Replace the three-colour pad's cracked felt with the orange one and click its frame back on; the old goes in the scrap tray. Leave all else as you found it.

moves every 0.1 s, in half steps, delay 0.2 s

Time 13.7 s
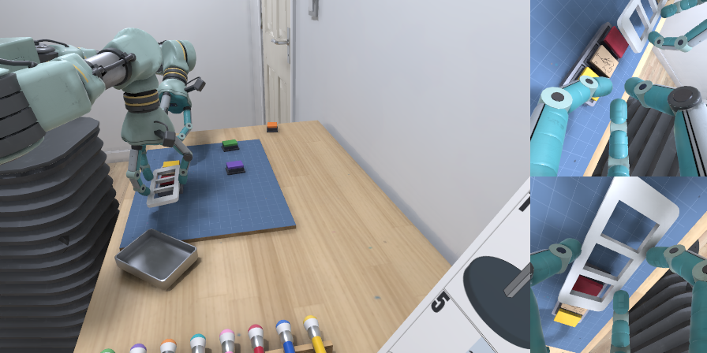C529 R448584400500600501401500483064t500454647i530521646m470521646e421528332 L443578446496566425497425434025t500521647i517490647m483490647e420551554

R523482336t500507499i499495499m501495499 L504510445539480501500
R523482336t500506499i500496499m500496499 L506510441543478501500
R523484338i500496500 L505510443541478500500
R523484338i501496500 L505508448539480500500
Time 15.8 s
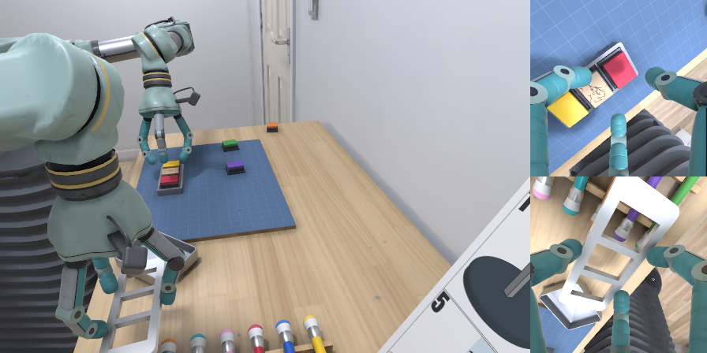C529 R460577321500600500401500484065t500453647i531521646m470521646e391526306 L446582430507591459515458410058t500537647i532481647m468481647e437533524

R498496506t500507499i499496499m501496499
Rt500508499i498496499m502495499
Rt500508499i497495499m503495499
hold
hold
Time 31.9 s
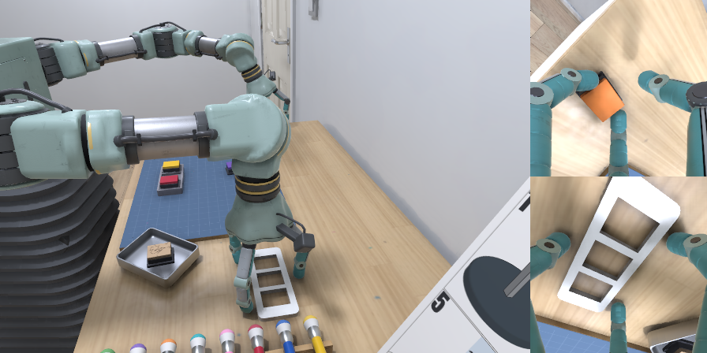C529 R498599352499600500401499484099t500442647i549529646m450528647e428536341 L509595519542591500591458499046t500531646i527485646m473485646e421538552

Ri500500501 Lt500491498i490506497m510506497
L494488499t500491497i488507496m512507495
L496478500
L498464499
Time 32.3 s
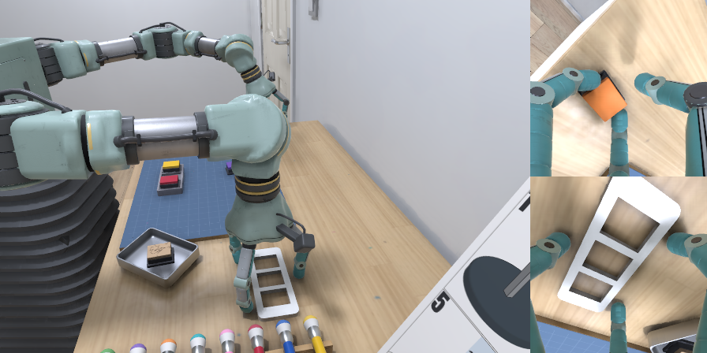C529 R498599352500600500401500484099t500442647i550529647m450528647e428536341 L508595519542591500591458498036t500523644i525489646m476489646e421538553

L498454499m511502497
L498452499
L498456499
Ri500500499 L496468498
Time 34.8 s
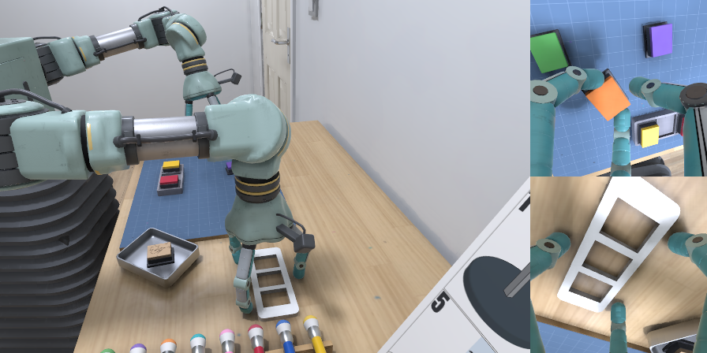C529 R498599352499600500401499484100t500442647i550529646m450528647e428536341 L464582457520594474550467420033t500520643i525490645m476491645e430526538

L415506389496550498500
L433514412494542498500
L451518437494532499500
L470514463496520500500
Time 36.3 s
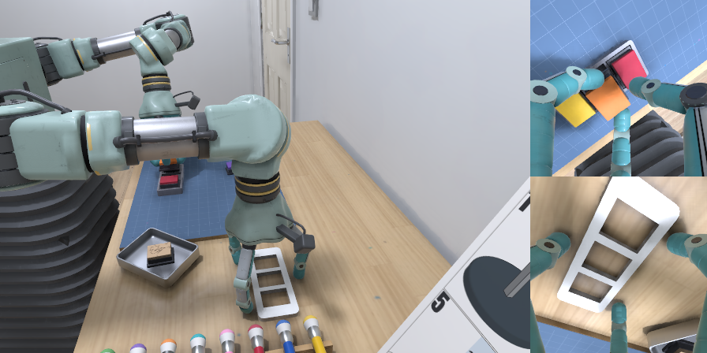C529 R498599352499600500401499484099t500442647i550529646m450529647e428536341 L446585431508593464515464408033t500520643i525490645m476491645e437528522

hold
L499498502
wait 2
L497502501497500501500
L499506502492500503500
L498512504488500508500
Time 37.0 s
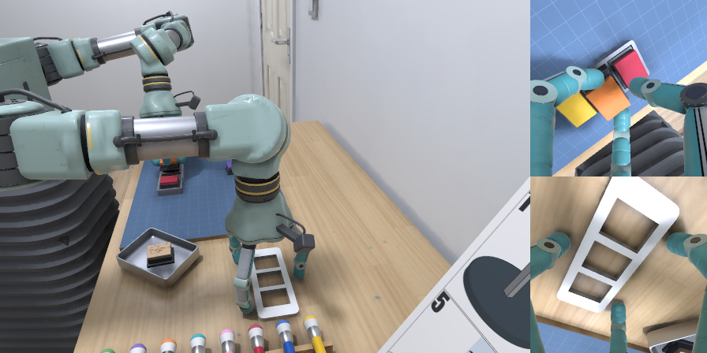C529 R498599352499600500401499484099t500442647i550529647m450528646e428536341 L446585432508593464515463408033t500520643i525490645m476491645e437529523

Ri501500500 L500516504484498511500
L498516504484498511500
L498514504488498508500
L497514501491500505500
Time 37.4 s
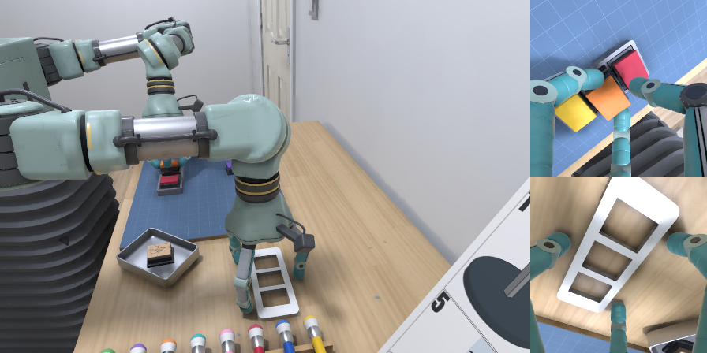C529 R498599352499600500401499484099t500442647i550529647m450528646e428536341 L446587432504591458517458411033t500520643i525490645m476491645e436534526

Ri500500499 L497512501
L499510502
L502504505
L503500508
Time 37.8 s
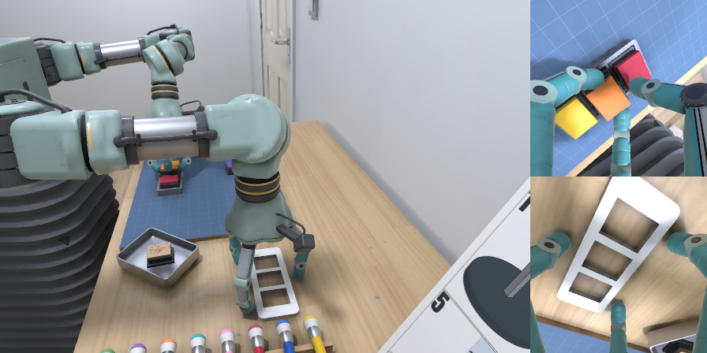C529 R498599352499600500401499484099t500442647i550529646m450528646e428536341 L446590432502589454518455413033t500520643i525490645m476491645e436538528

Ri500500501 L501500507501500498500
Rm500501500 L499500502509500495500
L496502498515500491500
L493502495517500490500
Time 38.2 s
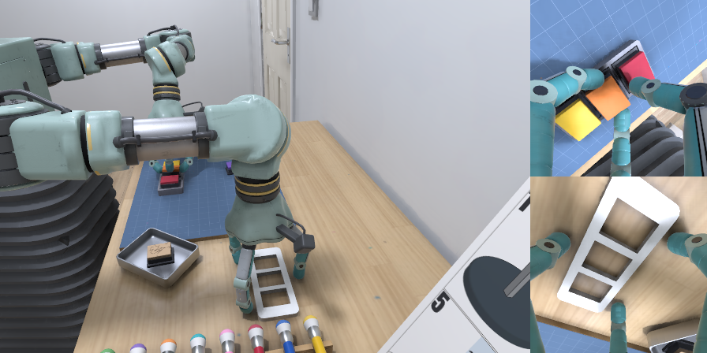C529 R498599352499600500401499484100t500442647i550529646m450529646e428536341 L446590433502589455518456412033t500520643i525490645m476491645e436538529

L493504495517500490500
L493504495515500491500
L495504496512500492500
L495502496
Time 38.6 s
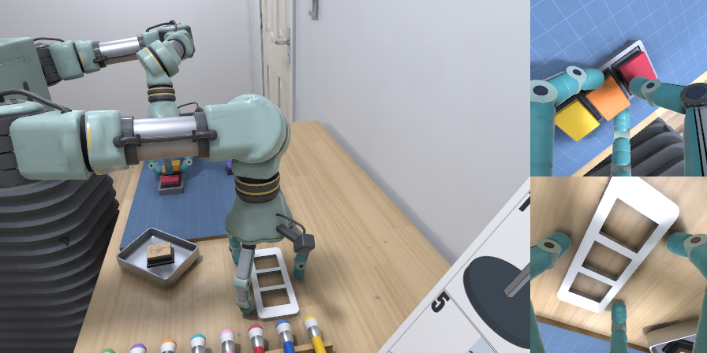C529 R498599352499600500401499484099t500442647i550529647m450529647e428536341 L446591432507593464516463408033t500520643i525490645m476491645e437533523

L497500497t500501501i490502497m510502497
L497498497t500505501i495499498m505499498
Lt500514503i504494501m496494501
Lt500518503i510491501m490490501
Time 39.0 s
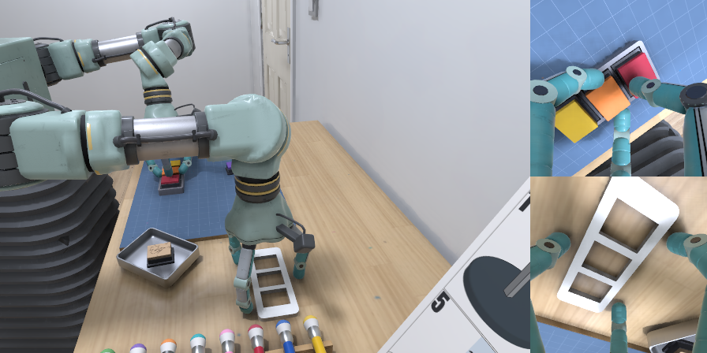C529 R498599352499600500401499484099t500442647i550529647m450529647e428536341 L446592431509594467515466407034t500521644i525490645m476490645e438532521

L498492499t500515502i510490501m489490501
L497478503m490492501
L496464509i503497500
Ri500500499 L494454530m499499500
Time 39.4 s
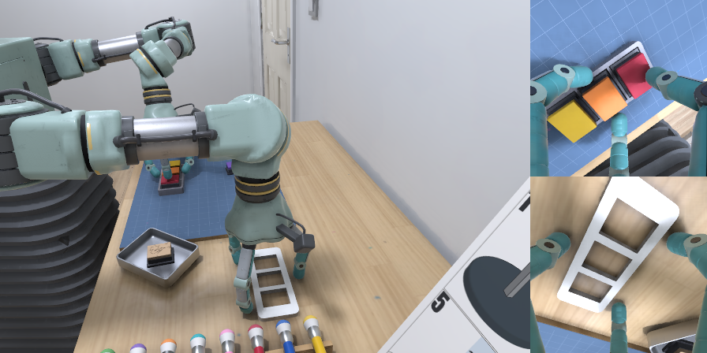C529 R498599352499600500401499484099t500442647i550529647m450529647e428536341 L446591431509594467515466407063t500540647i534480646m466480646e438531520

L492452549500500500500
L489460556m501501500
L490470552
Ri500500501m500499500 L491482535
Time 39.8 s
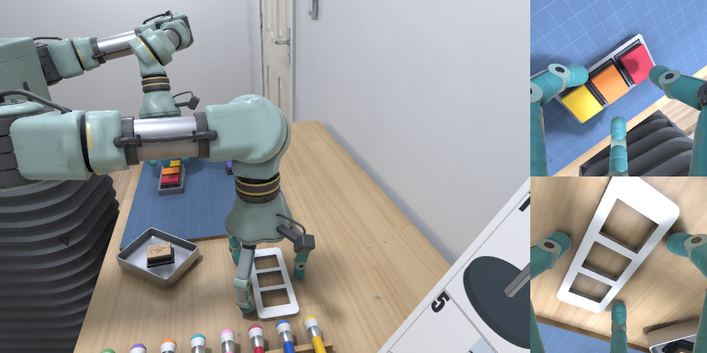C529 R498599352499600500401499484099t500442647i550529646m450529646e428536341 L445584437509594467515466407066t500540647i535480646m464479647e435527526

hold
hold
hold
hold
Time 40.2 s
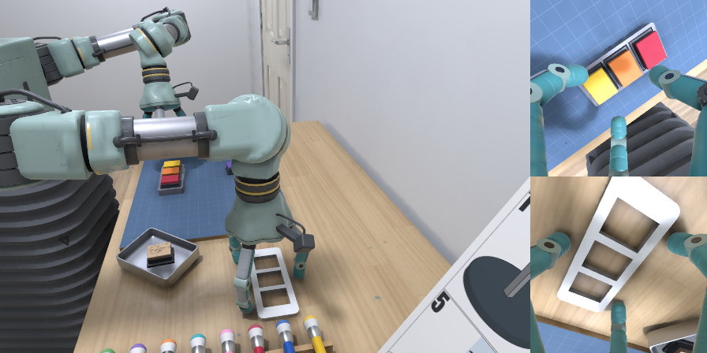C529 R498599352499600500401499484099t500442647i550529647m450528646e428536341 L444582441509594467515466407065t500540647i535480646m465480647e434526530

hold
R497500501t500504500i497498500m504498500
Rt500512500i490494500m511494500
Rm511494500
Rt500508500i490494500m511494500
Rt500504500i496497500m504498500
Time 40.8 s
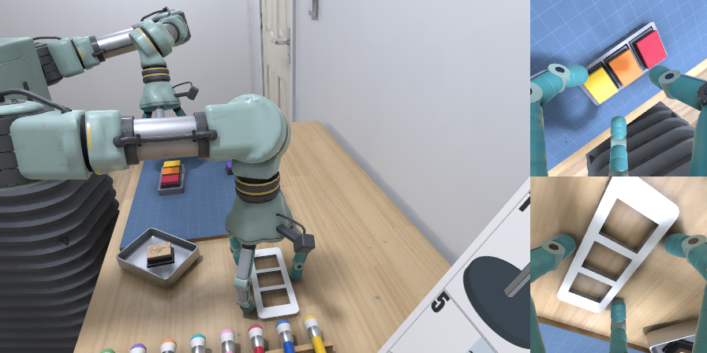C529 R498599352500600500401499484083t500451647i544525647m458524646e428536341 L444582441509594467515466407065t500540647i535480646m465480647e434526530

R497492503t500499500i496497500m504497500
R497482503i496497500m504497500
R497464503
R496450500t500501500i499500500m501499500
R496444500t500507499i493496499m506496499
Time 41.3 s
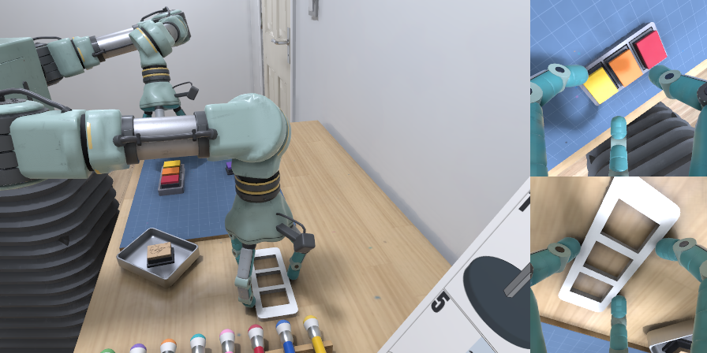C529 R498598352499600500401499484076t500451647i539522647m463522647e428535341 L444582441509594467515466407065t500540647i535480646m465480647e434526530

R496450500t500512498i487493497m513493497
R497464503t500505500i498499500m500501500
Rt500501501m496503501 L499498502
hold
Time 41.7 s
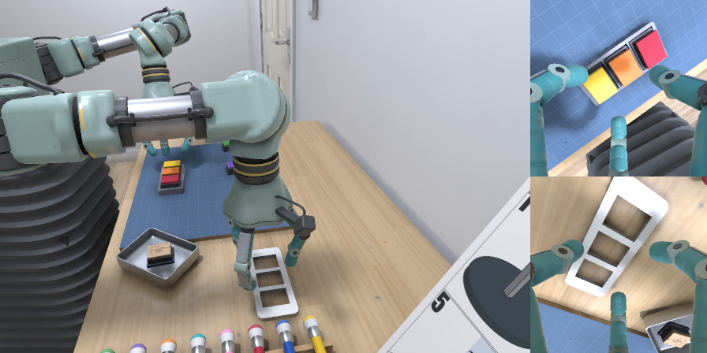C529 R498590352500600500401500484057t500460646i530518645m471517645e428531341 L444582441509594467515466407065t500540647i535480646m465480647e434526530

hold
hold
hold
hold
R496498500i501500500
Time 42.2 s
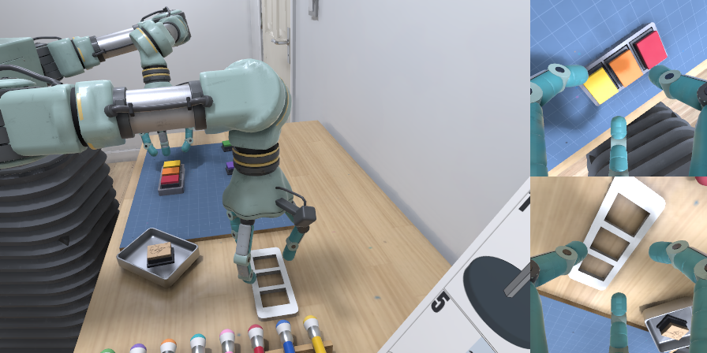C529 R498589352500600500401500484067t500459647i536520647m465521647e428530342 L444582441509594467515466407065t500540647i535480646m465480647e433526530

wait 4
Rt500494502i505503502m495503502
Rt500483503i517510503m483509503
Rt500471502i524514502m474515502
Rt500467498i529517498m474515499
Rt500479497m482510497
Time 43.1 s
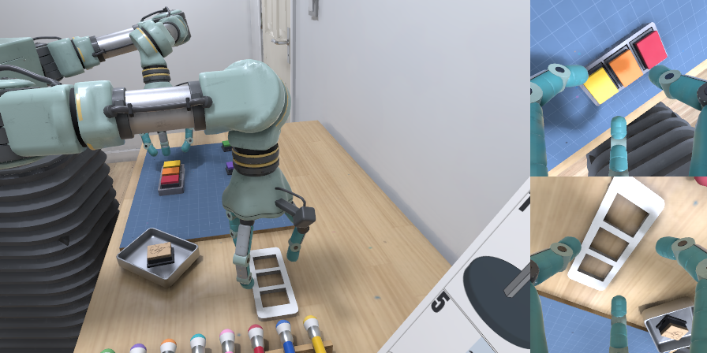C529 R498589352500600500401500484100t500442650i550529650m450529650e428530341 L444582441509594467515466407065t500540647i535480646m465480647e433526530

Rt500489497i512507497m488507497
Rt500495499
hold
Rt500497500
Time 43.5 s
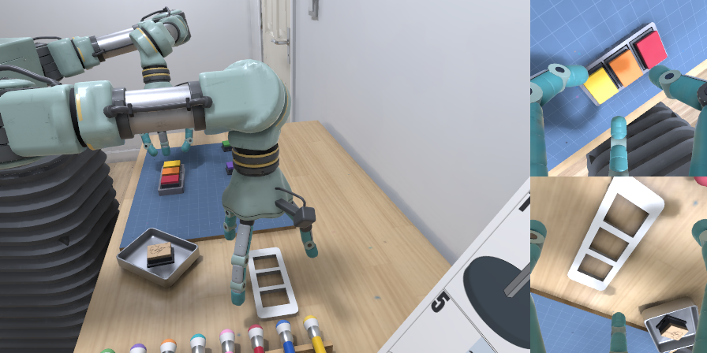C529 R498589352500600500401500484142t500419647i570540647m430541647e428530341 L444582441509594467515466407065t500540647i535480646m465480647e433526530

R495496502t500506500i496498500m504498500 L497496503
R487502501t500513500i490494500m511494500 L495484515
R480508500i490494500 L491470535
R480508500t500509499i491495499m509495499 L487458566
